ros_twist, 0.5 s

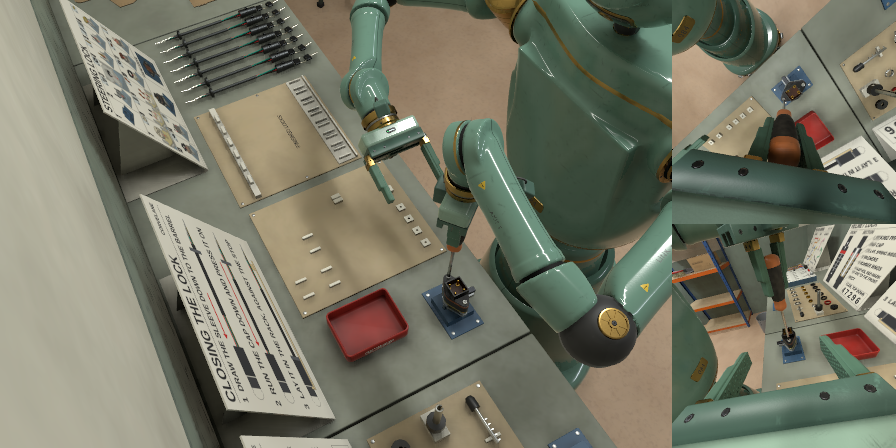R 379 -82 992, 1 93 -36, 100 -1 1, 95. L 383 59 1030, 0 0 -100, 80 60 0, 29. Base. Camera 793 514 1919, -22 -52 -82, -89 45 -5

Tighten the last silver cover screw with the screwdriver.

right_twist: {linear: {x: 0.000, y: 0.000, z: 0.000}, angular: {x: 0.00, y: 0.00, z: 0.00}}
right_gripper: {position: 0.095}
left_twist: {linear: {x: 0.000, y: 0.000, z: 0.018}, angular: {x: 0.01, y: 0.00, z: 1.18}}
left_gripper: {position: 0.000}
cmd_vel: {linear: {x: 0.000, y: 0.000}, angular: {z: 0.000}}
